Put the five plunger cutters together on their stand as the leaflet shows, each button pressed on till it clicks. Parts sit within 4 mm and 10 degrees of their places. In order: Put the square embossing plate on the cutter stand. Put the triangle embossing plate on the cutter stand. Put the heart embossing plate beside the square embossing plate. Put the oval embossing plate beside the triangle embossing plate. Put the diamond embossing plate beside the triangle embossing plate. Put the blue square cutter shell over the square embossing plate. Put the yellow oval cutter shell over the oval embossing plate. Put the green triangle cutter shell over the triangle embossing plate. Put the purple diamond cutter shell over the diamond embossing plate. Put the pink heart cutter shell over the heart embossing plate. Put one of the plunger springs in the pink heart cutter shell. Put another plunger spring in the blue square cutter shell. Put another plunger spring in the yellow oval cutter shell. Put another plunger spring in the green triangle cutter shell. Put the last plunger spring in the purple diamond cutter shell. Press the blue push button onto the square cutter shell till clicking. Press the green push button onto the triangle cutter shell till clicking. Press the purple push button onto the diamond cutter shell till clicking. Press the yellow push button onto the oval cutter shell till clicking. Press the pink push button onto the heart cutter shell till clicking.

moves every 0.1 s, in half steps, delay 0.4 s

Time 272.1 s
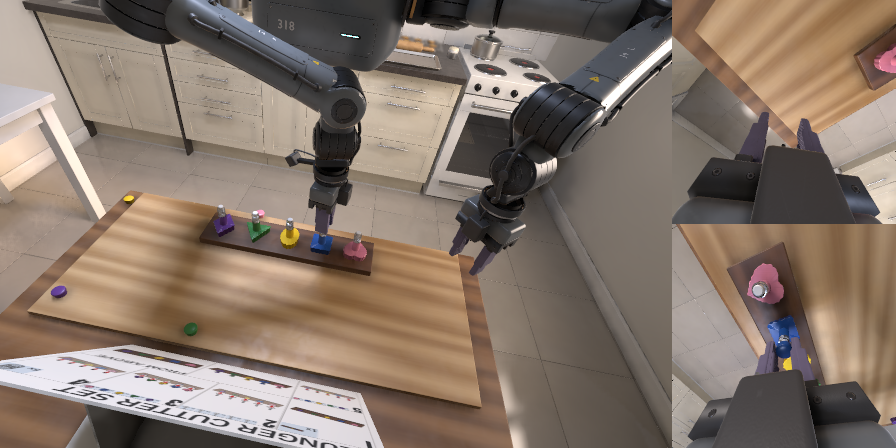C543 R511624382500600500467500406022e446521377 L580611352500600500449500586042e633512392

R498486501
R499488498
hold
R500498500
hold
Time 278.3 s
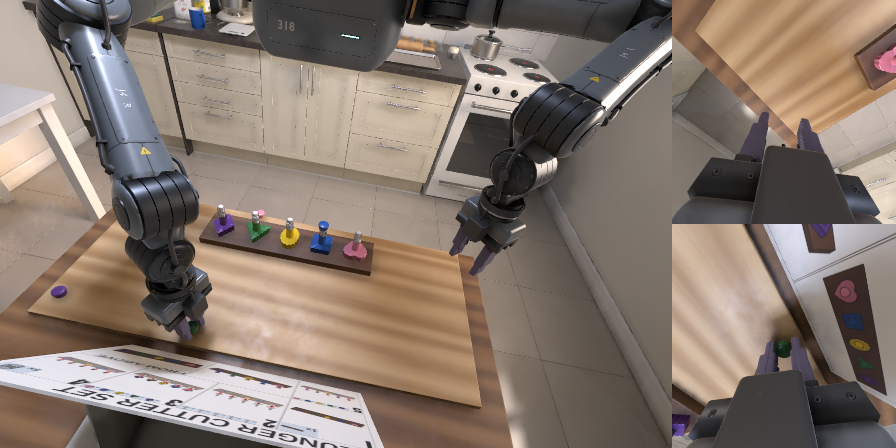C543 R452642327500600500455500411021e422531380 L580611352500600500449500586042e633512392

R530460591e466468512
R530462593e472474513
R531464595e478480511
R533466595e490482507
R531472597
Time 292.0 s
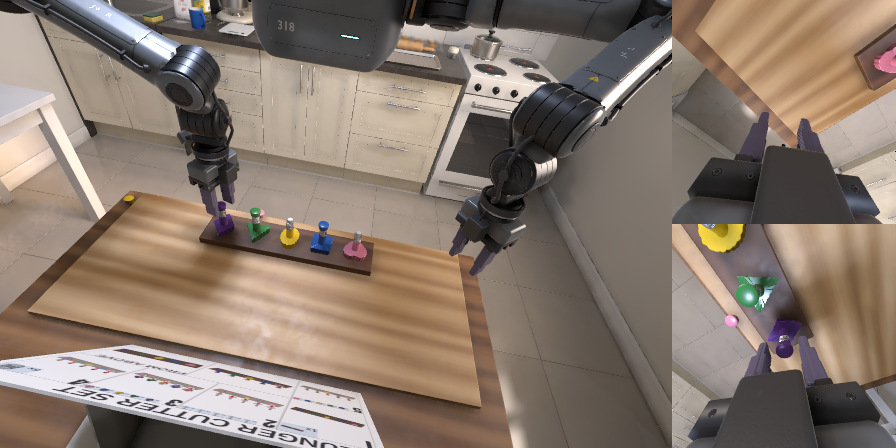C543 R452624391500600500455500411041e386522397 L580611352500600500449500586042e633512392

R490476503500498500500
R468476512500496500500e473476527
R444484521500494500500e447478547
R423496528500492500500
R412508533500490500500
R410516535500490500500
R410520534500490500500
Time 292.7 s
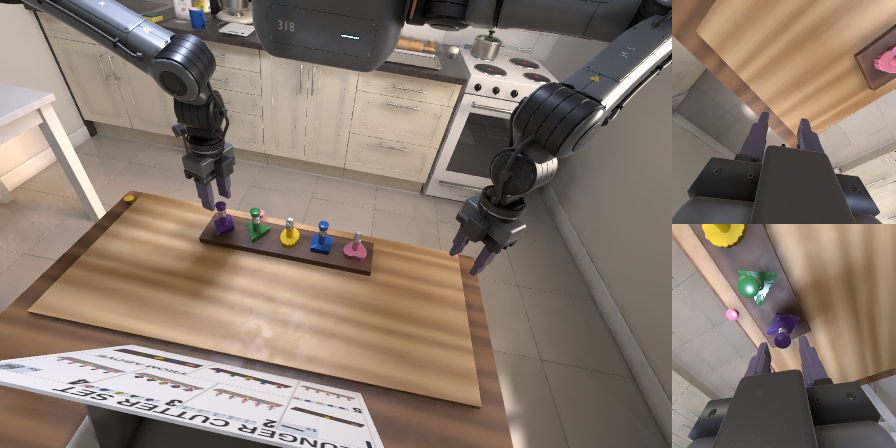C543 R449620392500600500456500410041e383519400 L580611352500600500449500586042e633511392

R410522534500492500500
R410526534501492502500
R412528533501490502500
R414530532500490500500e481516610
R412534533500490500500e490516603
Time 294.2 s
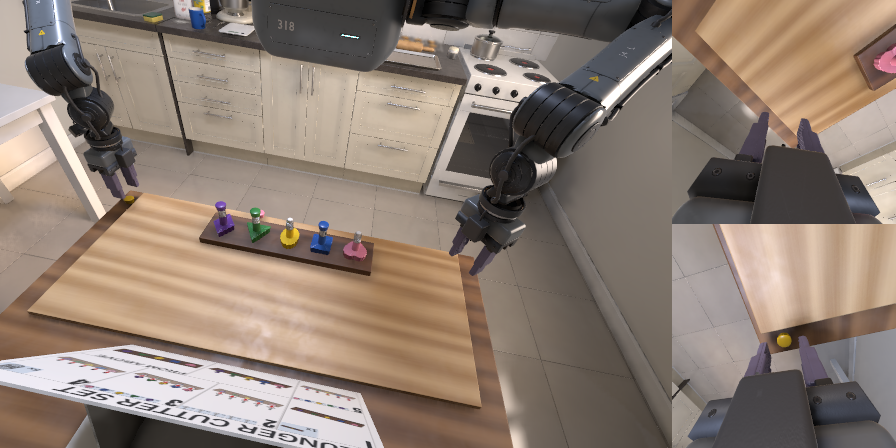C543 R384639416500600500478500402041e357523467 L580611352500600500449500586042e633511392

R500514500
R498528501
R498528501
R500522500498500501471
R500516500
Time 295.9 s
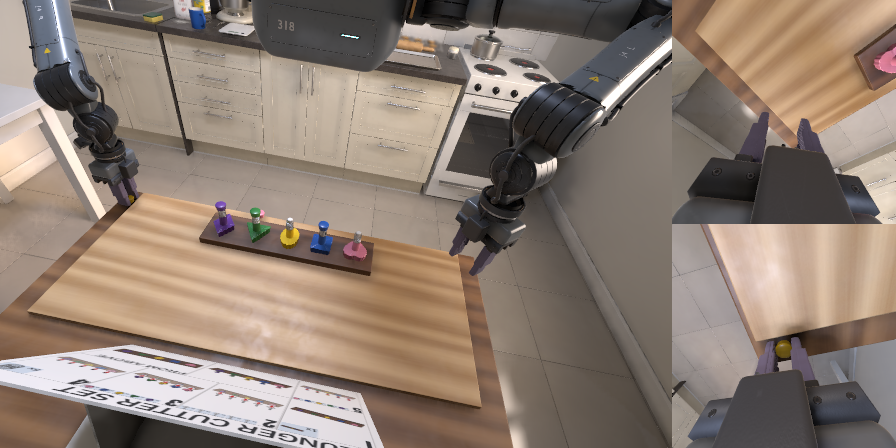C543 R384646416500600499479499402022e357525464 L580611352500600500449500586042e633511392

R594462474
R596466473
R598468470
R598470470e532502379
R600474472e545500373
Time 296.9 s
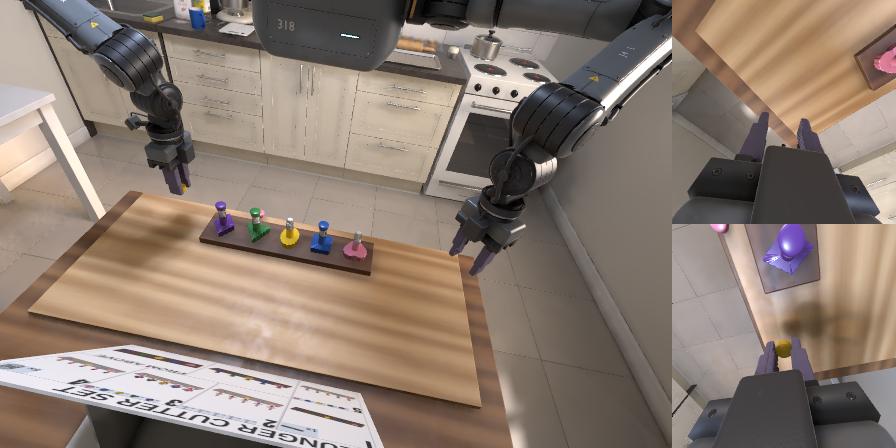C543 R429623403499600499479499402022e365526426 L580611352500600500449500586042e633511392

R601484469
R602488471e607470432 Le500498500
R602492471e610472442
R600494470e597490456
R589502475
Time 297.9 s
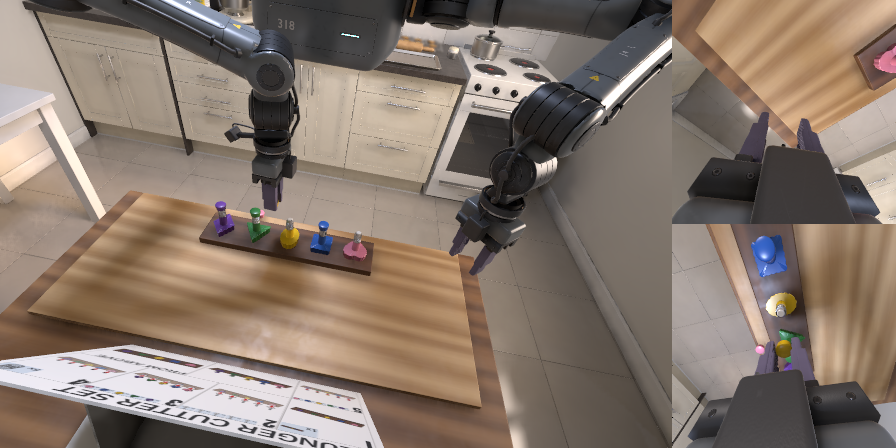C543 R484616387499600500479500402022e419516380 L580611352500600500449500586042e633511392

hold
hold
hold
R500510500
R502518499501500498500
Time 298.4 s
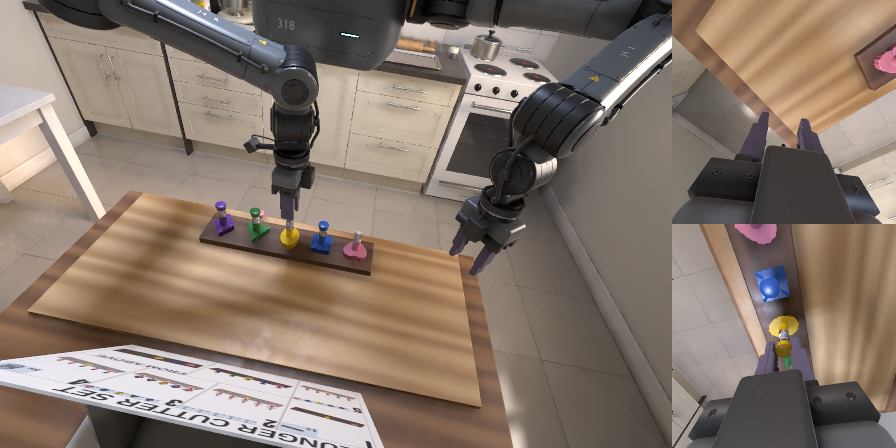C543 R492619385500600500479500402022e426520378 L580611352500600500449500586042e633511392

R502520499
R500518500
R500518500
R500516500
R500510500
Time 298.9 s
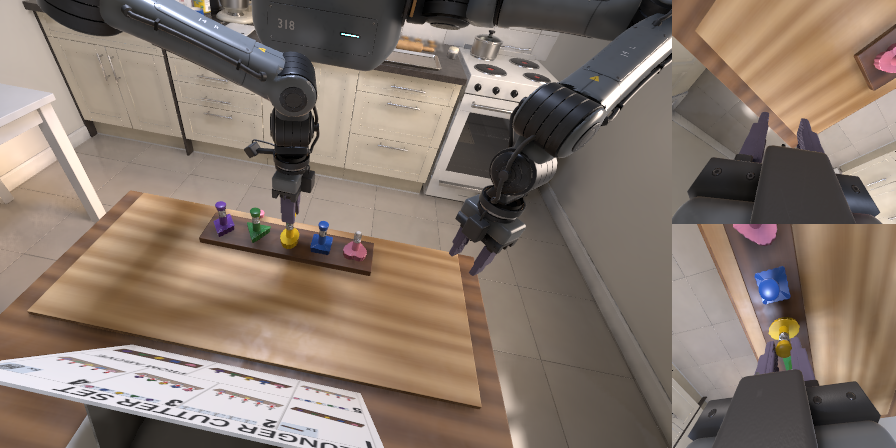C543 R492622385501600500479500402022e426522378 L580611352500600500449500586042e633511392

hold
R500500500
R500492500
R500488500
R500488500
hold
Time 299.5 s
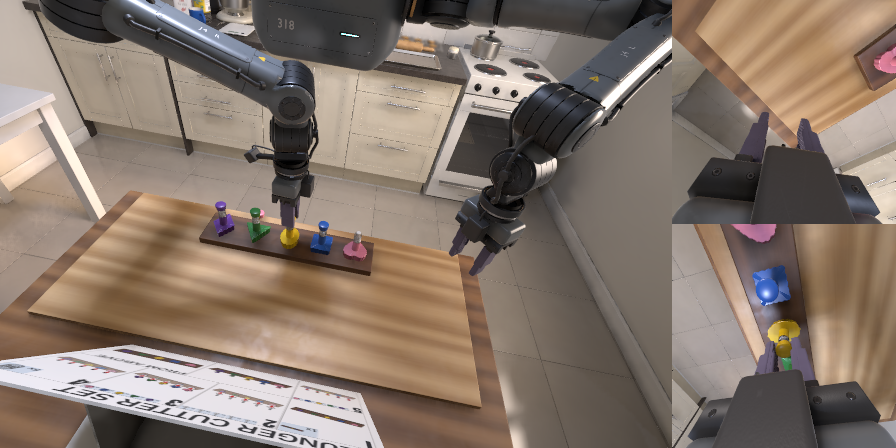C543 R492624385500600500479500402022e426523378 L580611352500600500449500586042e633511392

R500498500
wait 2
R500504500
R500510500
R500512500
R500508500500500500520
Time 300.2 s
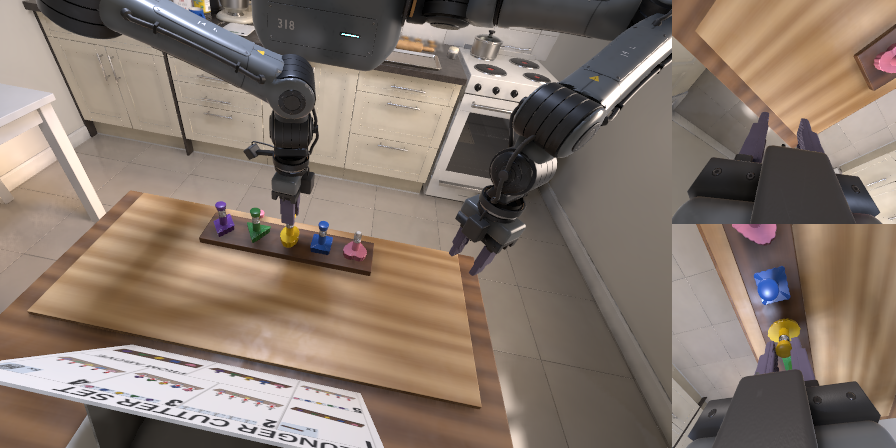C543 R492622385501600500479500402022e425522378 L580611352500600500449500586042e633511392

R502504499
hold
hold
hold
hold
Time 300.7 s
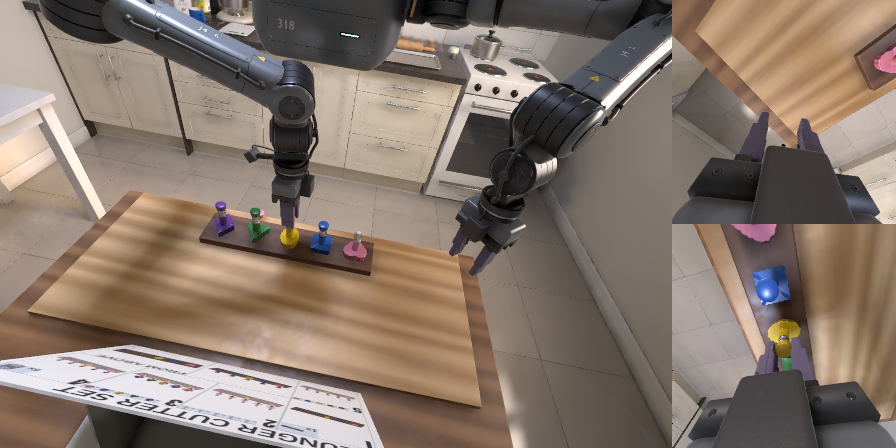C543 R492624385500600500479500402022e426523378 L580611352500600500449500586042e633511392

hold
hold
R497486503500502500491
R491474511500504500500e492478500
R473472529500508500500
R454478549500512500500
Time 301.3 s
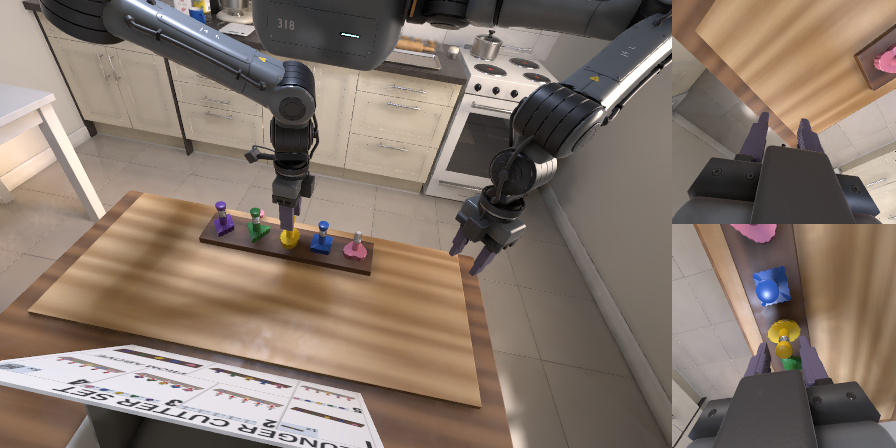C543 R492624385501600500479500402042e426524378 L580611352500600500449500586042e633511392

R440492564500514500500
R435510570501514502500
R441530568501516502500
R451548559500516500500e467538516
R462562541500514500500
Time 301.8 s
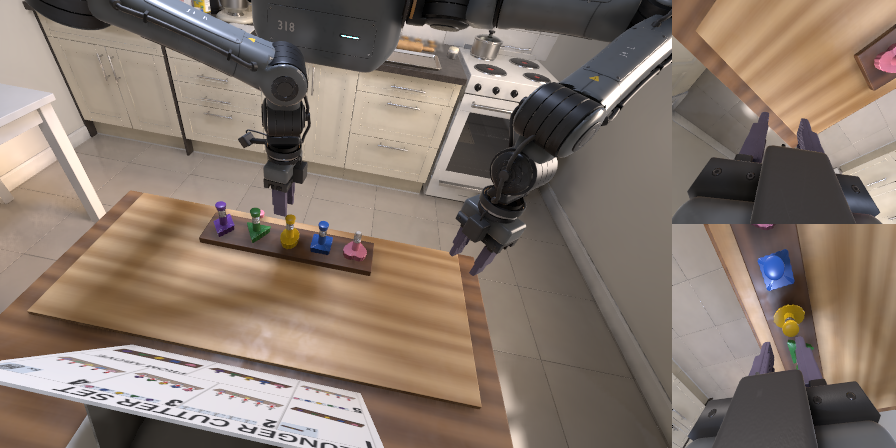C543 R486618391501600500473500404033e420520379 L580611352500600500449500586042e633511392

R475566526500512500500
R488552514500508500500
R495532506501506502500
R500518500
R502510499
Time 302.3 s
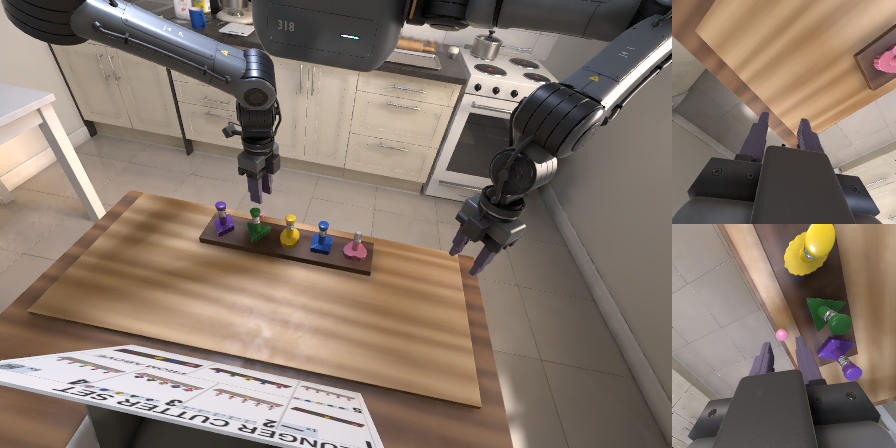C543 R471630408500600500458500409033e408532385 L580611352500600500449500586042e633511392

hold
hold
R500500500
hold
R500502500
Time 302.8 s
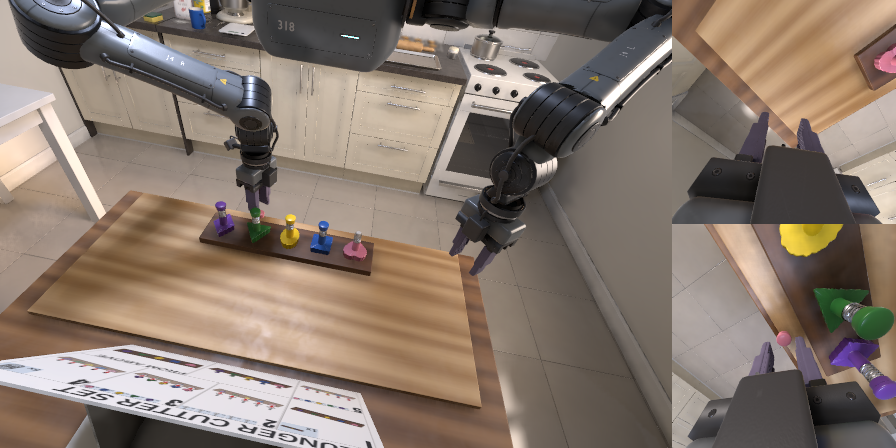C543 R470637409500600500455500411033e408536386 L580611352500600500449500586042e633511392

R499514498
R500526500
R500528500
R500524500499500498480
R500516500
R500510500
hold
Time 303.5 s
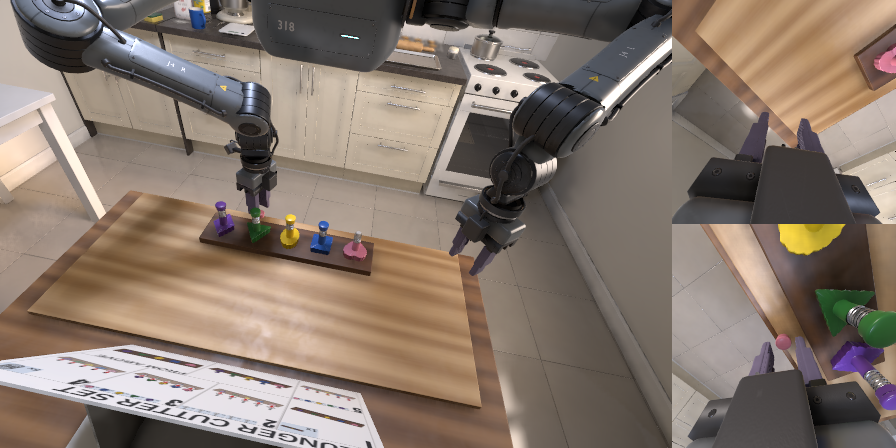C543 R470641409499600500455500411033e408539386 L580611352500600500449500586042e633511392

R500502500
hold
hold
hold
hold
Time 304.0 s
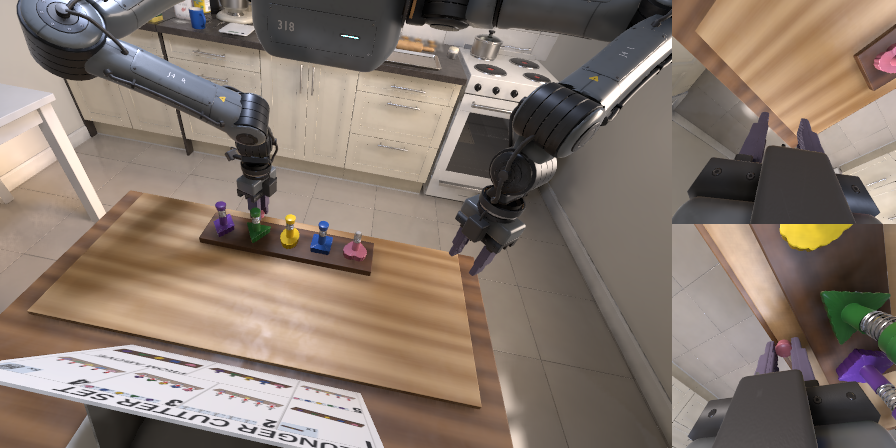C543 R470644409500600500455500411022e407541387 L580611352500600500449500586042e633511392

R502486499e506486494
R507468496e511474488
R527452486e525466480
R549444475
R567446467
R576452462
R580456459e580454474
R582460459e580442476
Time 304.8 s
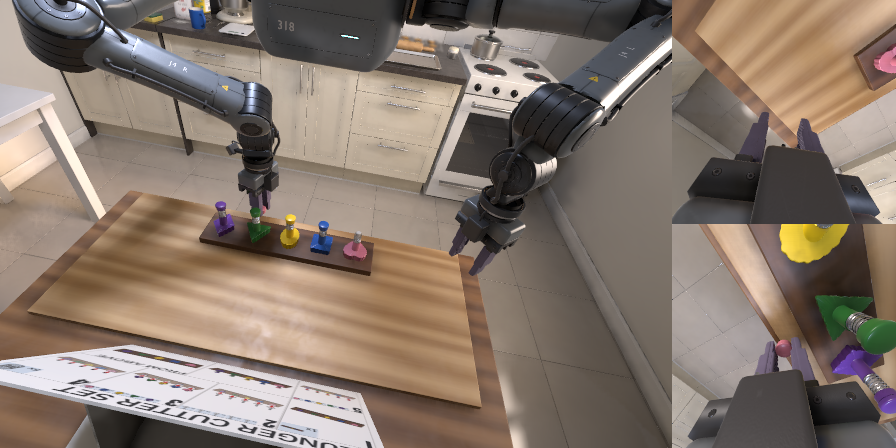C543 R474636407501600500455500411022e413534383 L580611352500600500449500586042e633511392

R583462458e577456485
R583466458
R583470458
R583474458
R587480455
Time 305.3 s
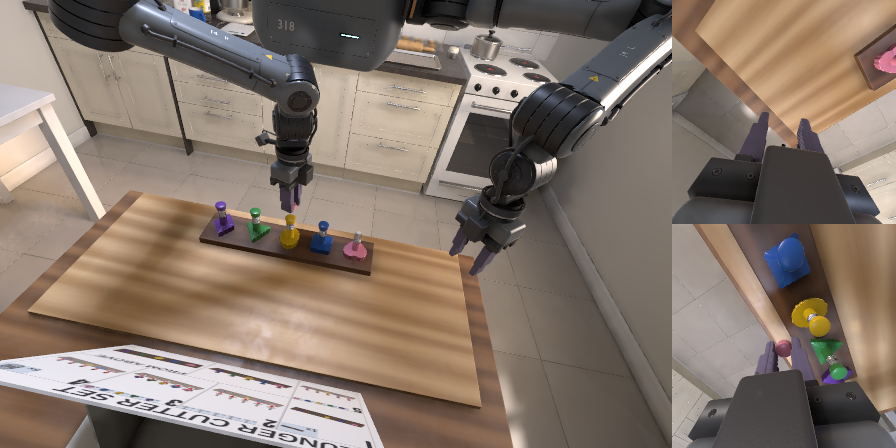C543 R496623396500600500455500411022e434522377 L580611352500600500449500586042e633511392

R585486456
R573496463
R556506472e553496511
R535512483e536498508
R516514491e518510503
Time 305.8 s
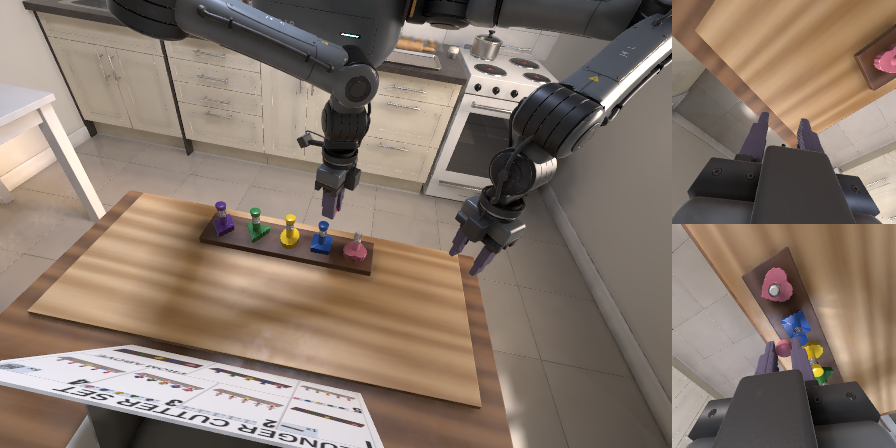C543 R520616384500600500455500411022e454520377 L580611352500600500449500586042e633511392

R505512496e509508502
R502508499e502504501 Le500500500
hold
hold
hold
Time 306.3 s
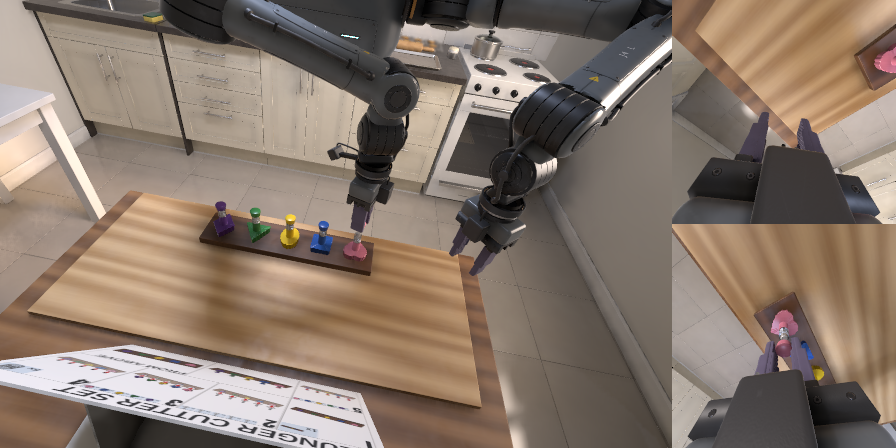C543 R531618379500600500455500411022e463521379 L580611352500600500449500586042e633511392

hold
R500510500
R500518500
R500520500
R500518500
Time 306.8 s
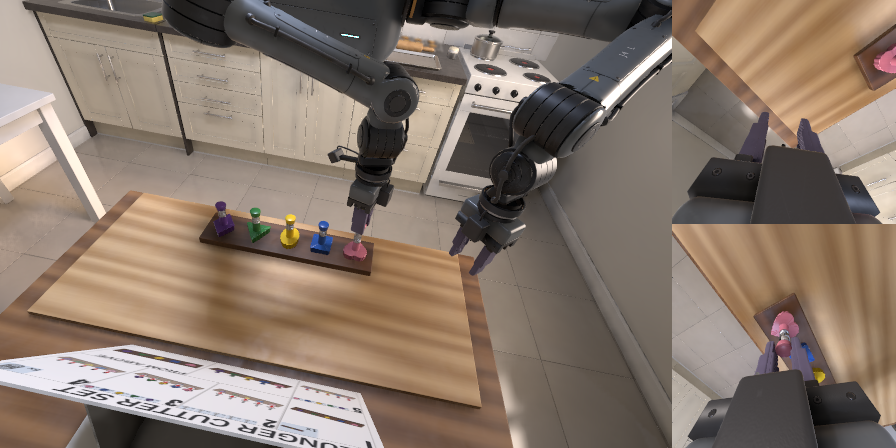C543 R531619379500600500455500411022e463521379 L580611352500600500449500586042e633511392

R500518500
R500514500
R500510500
hold
R500500500
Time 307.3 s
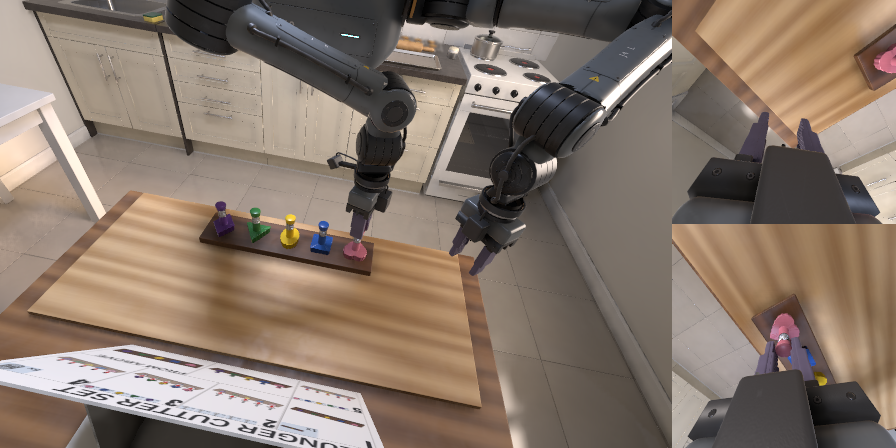C543 R531624379500600500455500411022e464524379 L580611352500600500449500586042e633511392

R500492500
R500488500
R500488500
hold
R500498500
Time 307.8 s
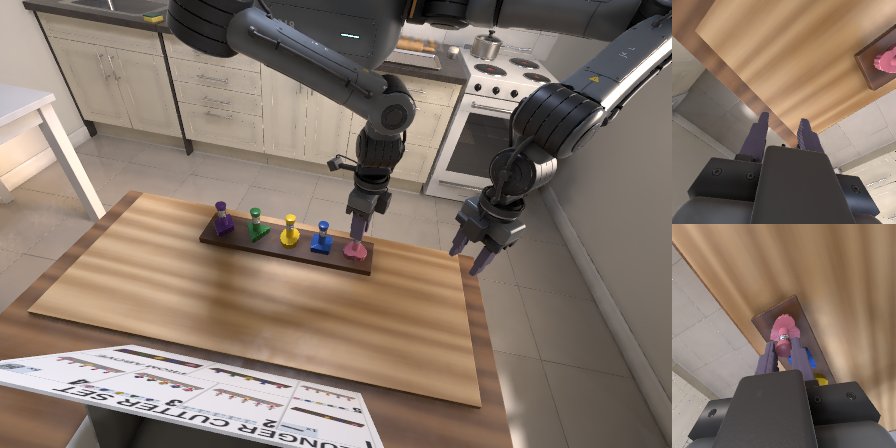C543 R531624379500600500455500411022e464524379 L580612352500600500449500586042e633511392

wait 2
R500506500
R500510500
R500510500
R500508500500500500520
hold
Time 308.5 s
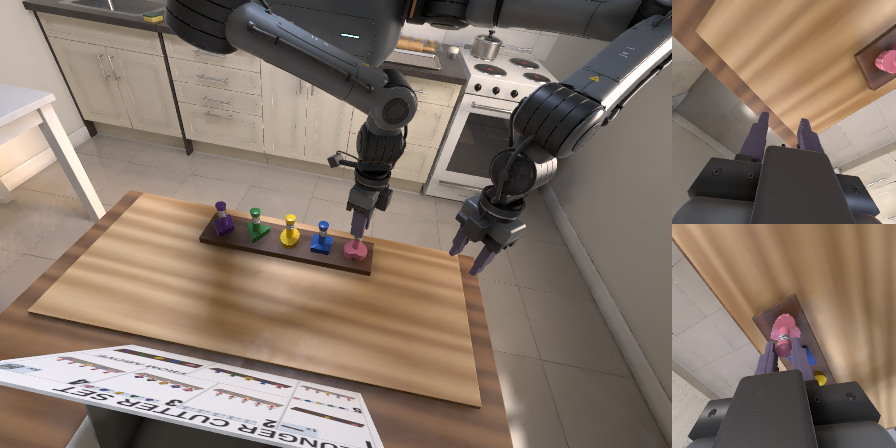C543 R531622379500600500455500411022e464523379 L580611352500600500449500586042e633511392

R500502500
hold
hold
hold
hold
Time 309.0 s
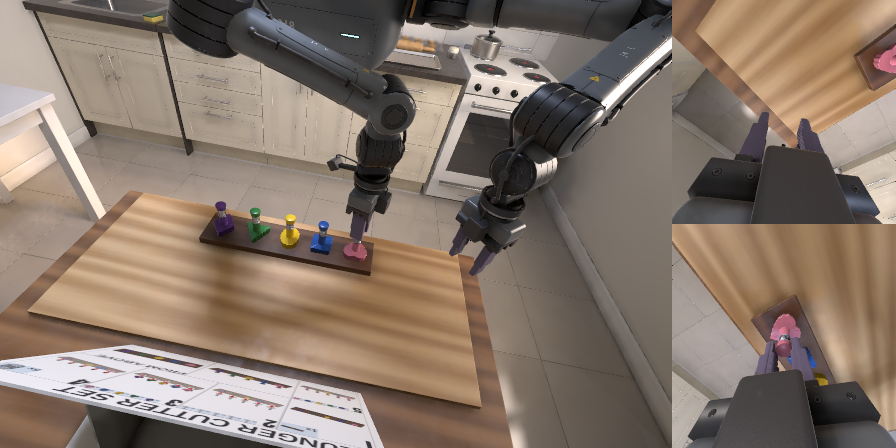C543 R531624379500600500455500411032e464524379 L580611352500600500449500586042e633511392

hold
R496486501
R488472502
R468460504
R446452508e447460489 Le500498500
R430450511e437438492
R424452512e432440496
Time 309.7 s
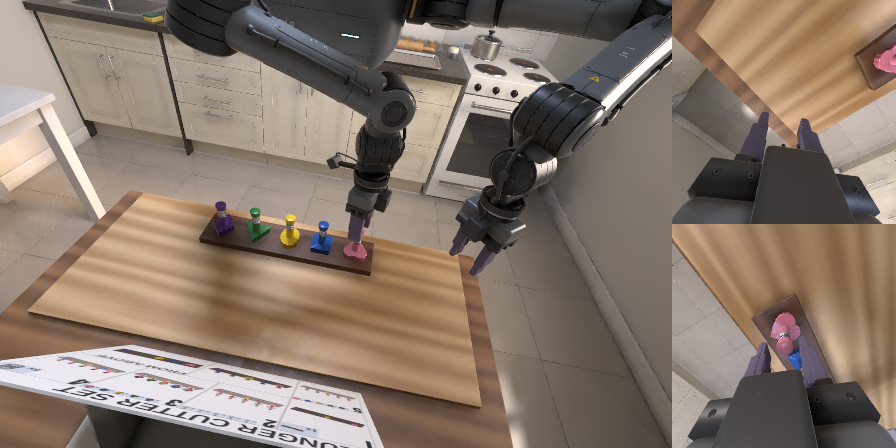C543 R530621379500600500455500411042e462523379 L580611352500600500449500586042e633511392

R419456516e425452500
R421458514e431440506
R427464514e436446511
R437470513e441462512
R459482508e461482508
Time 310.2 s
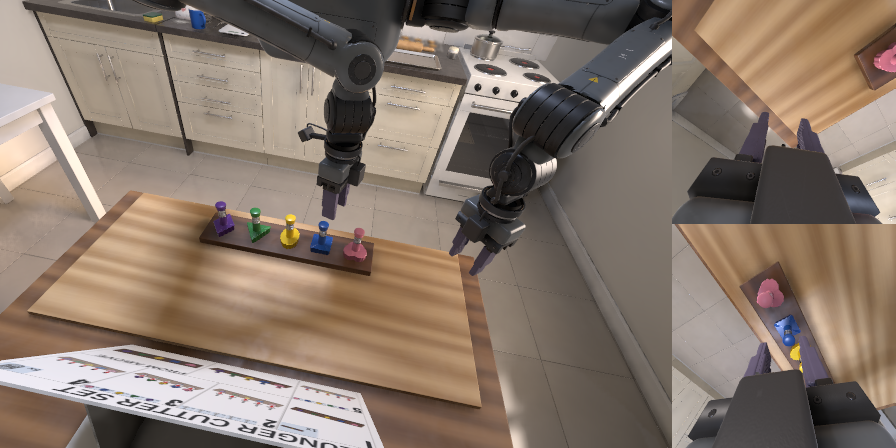C543 R513608382500600499455499411042e448512377 L580611352500600500449500586042e633512392

R480490502
R494496500
R498500501
hold
hold
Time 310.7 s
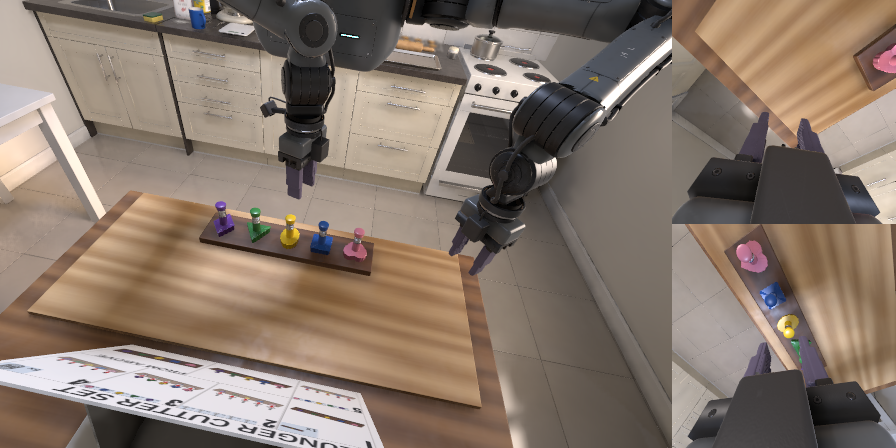C543 R497601384500600500455500411042e431500379 L580611352500600500449500586042e633512392

hold
hold
hold
hold
hold
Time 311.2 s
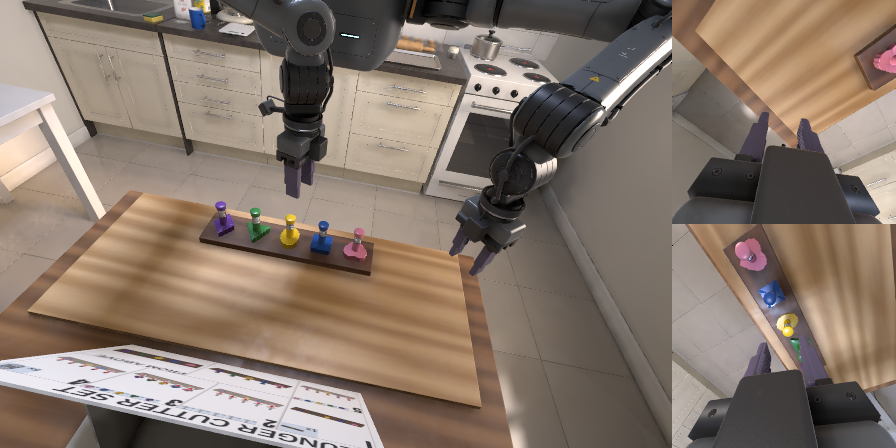C543 R496600384500600500455500411042e430500379 L580611352500600500449500586042e633512392

hold
hold
hold
hold
hold
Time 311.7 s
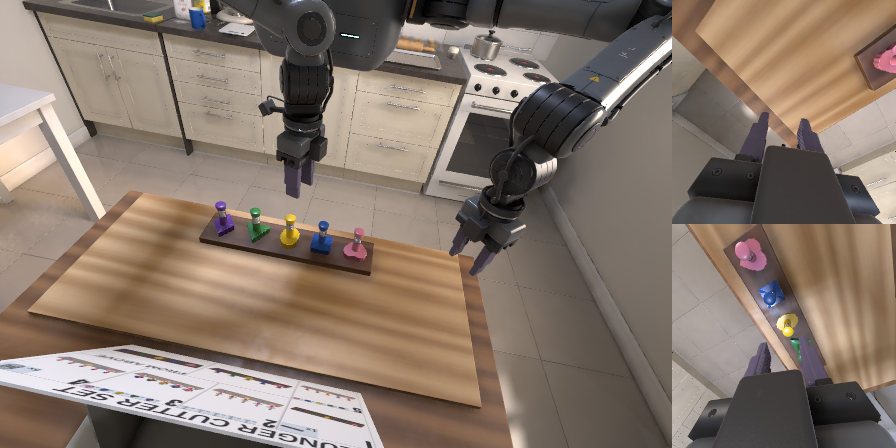C543 R497600384500600500455500411042e430500379 L580611352500600500449500586042e633512392

done
